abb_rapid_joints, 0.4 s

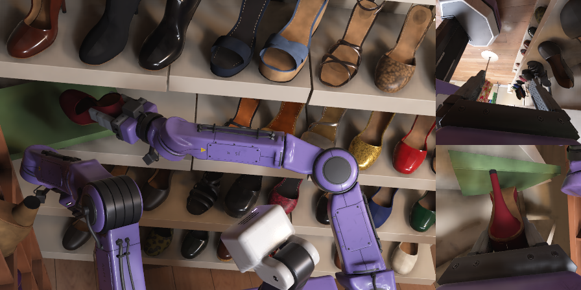R joints 122 -1 75 76 46 35 -114, 605 228 429, 72 64 -25, -66 75 1, 56. L joints 141 -3 -25 96 82 -103 -117, 472 248 209, -19 -65 -74, 96 -28 0, 94. Torso joints 516. Camera -265 263 1479, 56 -21 -80, -21 -97 10
T_ROB_R: MoveAbsJ [121.6,-0.6,75.4,75.8,46.0,35.2,-114.3], vmax, fine, tool0;
T_ROB_R: g_MoveTo 56.0;
T_ROB_L: MoveAbsJ [140.8,-3.2,-24.7,96.3,81.6,-103.4,-117.3], vmax, fine, tool0;
T_ROB_L: g_MoveTo 94.0;
Set_torso [516.1];

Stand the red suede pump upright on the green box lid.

T_ROB_R: MoveAbsJ [115.8,-12.5,73.3,51.8,61.3,29.3,-129.4], vmax, fine, tool0;
T_ROB_R: g_MoveTo 46.3;
T_ROB_L: MoveAbsJ [140.8,-3.2,-24.6,96.3,81.6,-103.5,-117.3], vmax, fine, tool0;
